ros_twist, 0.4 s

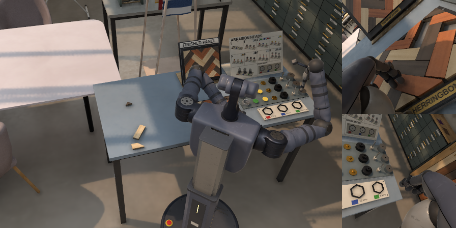R 572 -255 361, 0 0 -100, 100 0 0, 96, tips 15 -12 123, 21 106 124, 4 106 125, -13 107 122, -28 104 102. L 378 129 37, 12 12 -99, -71 -69 -17, 46, tips 15 -16 124, 24 -77 125, 6 -77 125, -10 -41 61, -22 -40 56. Base. Camera -1034 -210 1530, 63 29 -72, 47 -88 5

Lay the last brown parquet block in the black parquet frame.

right_twist: {linear: {x: 0.000, y: 0.000, z: 0.000}, angular: {x: 0.00, y: 0.00, z: 0.00}}
right_gripper: {position: 0.096}
right_thumb: {thumb_x: 0.000, thumb_y: 0.000, thumb_z: 0.000}
right_index: {index_x: 0.000, index_y: 0.000, index_z: 0.000}
right_middle: {middle_x: 0.000, middle_y: 0.000, middle_z: 0.000}
right_ring: {ring_x: 0.000, ring_y: 0.000, ring_z: 0.000}
right_little: {little_x: 0.000, little_y: 0.000, little_z: 0.000}
left_twist: {linear: {x: 0.001, y: 0.000, z: 0.007}, angular: {x: -0.05, y: 0.03, z: 0.00}}
left_gripper: {position: 0.047}
left_thumb: {thumb_x: 0.000, thumb_y: 0.000, thumb_z: 0.000}
left_index: {index_x: 0.000, index_y: 0.000, index_z: 0.000}
left_middle: {middle_x: 0.000, middle_y: 0.000, middle_z: 0.000}
left_ring: {ring_x: 0.000, ring_y: -0.002, ring_z: 0.003}
left_little: {little_x: -0.001, little_y: 0.000, little_z: 0.002}
cmd_vel: {linear: {x: 0.000, y: 0.000}, angular: {z: 0.000}}
